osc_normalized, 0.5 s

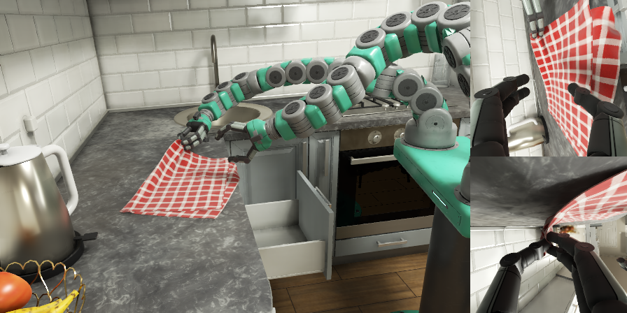R 907 -97 919, 33 88 -34, -93 36 2, 0, tips 0 -6 145, 12 5 147, -12 2 146. L 740 49 956, 89 -23 -40, -38 10 -92, 60, tips 0 39 145, 12 -38 147, -12 -38 146. Camera 598 1085 1324, 11 -93 -36, -99 -9 -6

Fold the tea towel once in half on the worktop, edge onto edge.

[0.000, 0.000, 0.000, 0.000, 0.000, 0.000, 1.00, 0.000, 0.000, 0.000, 0.000, 0.000, 0.000, 0.000, 0.000, 0.000, -0.344, -0.418, -0.227, -0.009, 0.009, 0.349, 0.05, 0.000, 0.000, 0.000, 0.000, 0.000, 0.000, 0.000, 0.000, 0.000]
